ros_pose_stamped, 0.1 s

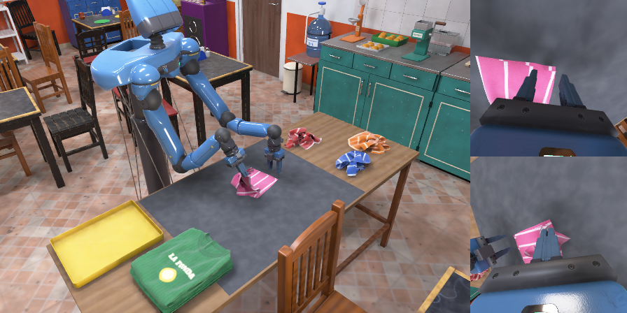R 541 -219 962, 44 4 -90, -49 -83 -27, 2. L 638 -6 863, 5 -3 -100, 94 -35 5, 45. Base. Camera 989 -1508 1981, -30 78 -56, 94 34 -3
right_pose: {position: {x: 0.5412, y: -0.2186, z: 0.9619}, orientation: {x: -0.933, y: 0.280, z: -0.211, w: 0.082}}
right_gripper: {position: 0.0018}
left_pose: {position: {x: 0.6377, y: -0.0059, z: 0.8631}, orientation: {x: 0.821, y: 0.570, z: 0.011, w: 0.024}}
left_gripper: {position: 0.0451}
base: {forward: 0.0000, left: 0.0000, turn_left: 0.000}

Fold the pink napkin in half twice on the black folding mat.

right_pose: {position: {x: 0.5288, y: -0.2523, z: 0.9418}, orientation: {x: -0.939, y: 0.277, z: -0.191, w: 0.074}}
right_gripper: {position: 0.0055}
left_pose: {position: {x: 0.6370, y: -0.0063, z: 0.8637}, orientation: {x: 0.821, y: 0.570, z: 0.011, w: 0.024}}
left_gripper: {position: 0.0418}
base: {forward: 0.0001, left: -0.0002, turn_left: 0.000}
